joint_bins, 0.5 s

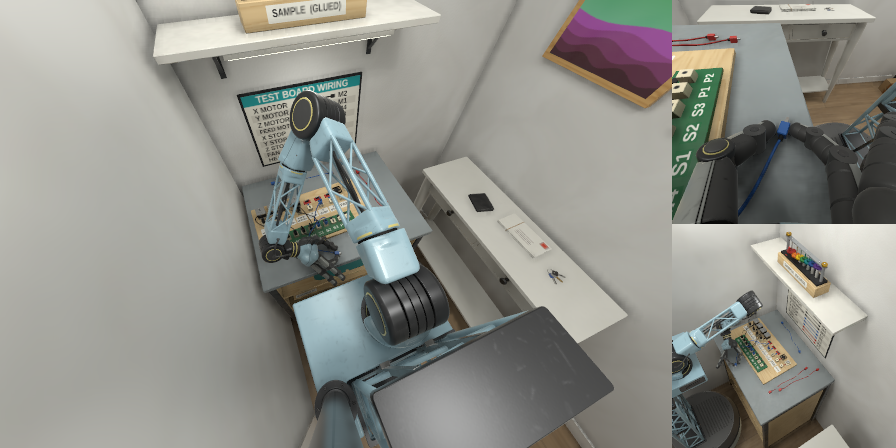R joints 1 70 38 127 109 -86 115, 392 31 18, -13 -83 -54, -98 17 -2, 18, tips 0 -23 176, 30 124 158, 0 17 178, -30 123 159. Torso joints 613. Base. Camera 4 178 901, 50 -20 -84, -37 -93 0

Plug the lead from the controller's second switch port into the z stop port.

128 128 128 128 128 128 128 0 128 131 127 128 127 128 128 123 127 128 127 129 128 128 128 128
